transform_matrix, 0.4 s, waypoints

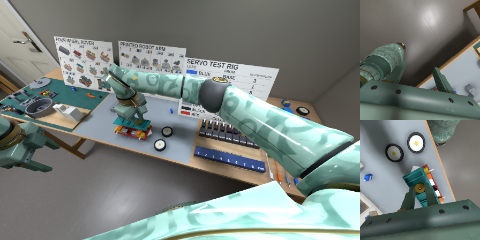R 494 83 115, 1 0 -100, -73 68 0, 24. L 383 366 144, 0 0 -100, 100 4 0, 69. Base. Camera 133 -17 535, 60 -15 -78, -24 -97 0
right matrix: -0.682 -0.732 0.005 0.494 -0.732 0.682 0.001 0.083 -0.004 -0.003 -1.000 0.115; gripper: 0.024
left matrix: -0.037 0.999 0.001 0.383 0.999 0.037 -0.001 0.366 -0.001 0.001 -1.000 0.144; gripper: 0.069
base: 0.000 0.000 0.000

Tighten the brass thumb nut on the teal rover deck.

right matrix: -0.681 -0.733 0.004 0.494 -0.733 0.681 0.001 0.083 -0.003 -0.002 -1.000 0.115; gripper: 0.038
left matrix: -0.037 0.999 0.002 0.383 0.999 0.037 0.000 0.366 0.000 0.002 -1.000 0.144
